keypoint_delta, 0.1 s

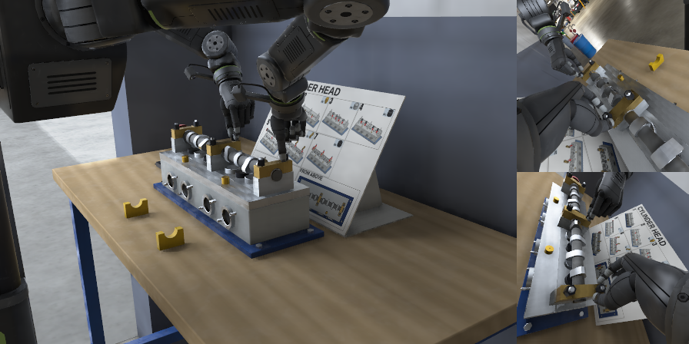R 37 270 974, 0 100 -1, 11 1 99, 9, tips 11 25 104, 16 56 106, 6 37 55, -8 33 49, -18 33 45. L -64 268 1148, -1 100 2, -40 -2 91, 6, tips 14 -28 104, 13 -55 104, 5 -37 55, -8 -33 49, -18 -33 45. Base. Camera 442, -1 30 95, 100 3 0

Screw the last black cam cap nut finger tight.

R504498500510501498491501506t500499500i498500500m500499504r500500503l500499503 L499500502492499496512499498t499505501i500500501m500500502r500500502l500500502 B500500500
